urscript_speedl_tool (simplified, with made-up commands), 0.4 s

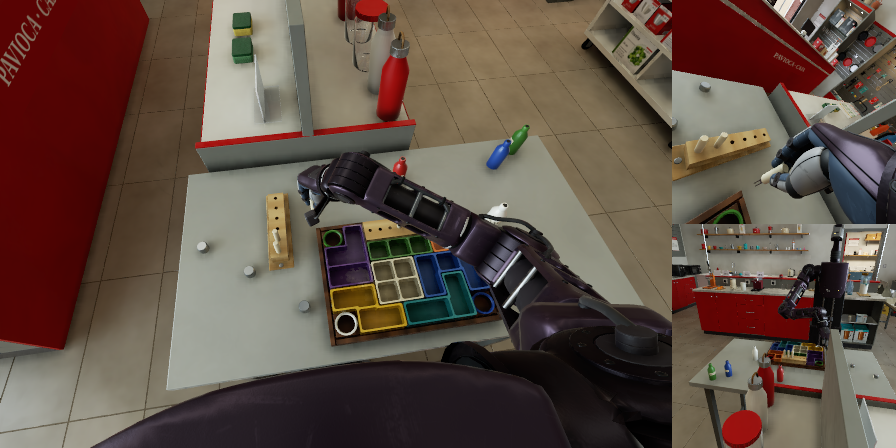R -48 545 353, -1 100 2, -63 -2 77, 4, tips 13 31 105, 21 48 105, 6 49 105, -8 34 48, -18 33 44. Base. Camera 699, 0 88 48, 100 0 0

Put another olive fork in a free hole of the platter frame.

speedl(in_tool([-0.211, -0.182, -0.001, -0.06, 0.01, 0.00]), a=5)
rq_move(255)
set_thumb([0.000, 0.000, 0.000])
set_index([0.000, 0.000, 0.000])
set_middle([0.000, 0.000, 0.000])
set_ring([0.000, 0.000, 0.000])
set_little([0.000, 0.000, 0.000])
set_base([0.000, 0.000, 0.000])
